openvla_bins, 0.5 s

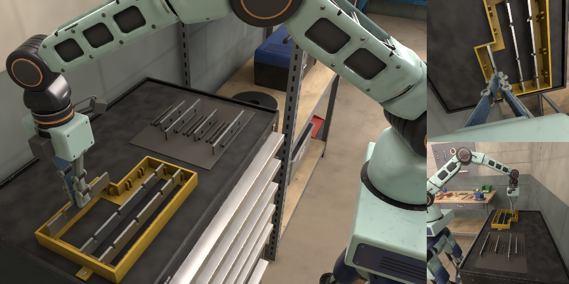R -260 103 754, 1 79 61, 88 28 -38, 4. Base. Camera 604, -1 -80 -61

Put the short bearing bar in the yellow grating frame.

128 132 132 128 128 128 0 128 128 128
